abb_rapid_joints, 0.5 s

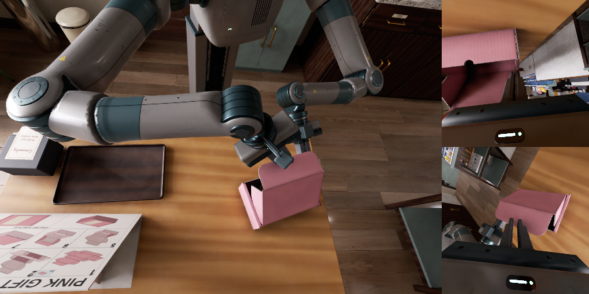R joints 81 50 -74 118 -91 62 68, 593 -111 1013, 24 57 -78, 6 -81 -58, 12. L joints 59 20 -85 121 -1 -97 84, 645 -2 907, 89 -7 -46, 7 100 -2, 2. Torso joints 678. Base. Camera 683 -393 1482, -36 26 -90, 40 91 11
T_ROB_R: MoveAbsJ [81.1,50.2,-74.0,117.9,-90.7,62.3,68.0], vmax, fine, tool0;
T_ROB_R: g_MoveTo 11.7;
T_ROB_L: MoveAbsJ [59.4,19.7,-84.7,121.1,-1.4,-97.1,84.0], vmax, fine, tool0;
T_ROB_L: g_MoveTo 1.7;
Set_torso [678.5];
Set_base [0.0,0.0,0.0];

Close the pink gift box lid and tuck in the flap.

T_ROB_R: MoveAbsJ [78.5,52.3,-77.1,124.1,-101.6,57.5,71.7], vmax, fine, tool0;
T_ROB_R: g_MoveTo 12.0;
T_ROB_L: MoveAbsJ [59.7,19.5,-84.2,121.1,-0.2,-97.5,83.7], vmax, fine, tool0;
T_ROB_L: g_MoveTo 0.0;
Set_torso [676.0];
